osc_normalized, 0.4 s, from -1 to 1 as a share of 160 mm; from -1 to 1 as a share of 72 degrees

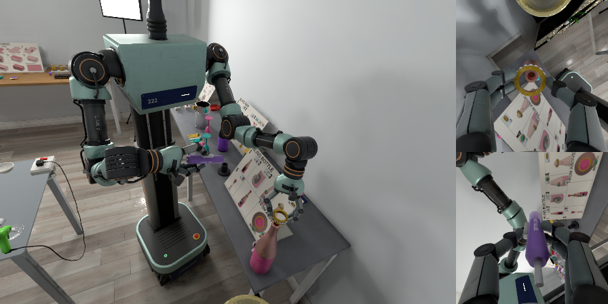R 428 -55 487, 0 94 -34, -19 -33 -92, 26, tips 0 -22 146, 12 21 147, -12 22 147. L 662 101 346, 16 -21 -97, -79 -61 0, 46, tips 0 30 145, 12 -32 147, -12 -35 146. Base. Camera 845 -344 899, -58 55 -60, 63 77 10

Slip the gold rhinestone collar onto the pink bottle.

[0.000, 0.004, 0.000, 0.000, 0.000, 0.000, 0.82, 0.000, -0.008, 0.005, 0.000, 0.000, 0.000, 0.000, -0.008, -0.004, 0.000, 0.002, -0.017, 0.000, 0.000, 0.000, 0.50, 0.000, 0.000, 0.000, 0.000, 0.000, 0.000, 0.000, 0.000, 0.000, 0.000, 0.000, 0.000]
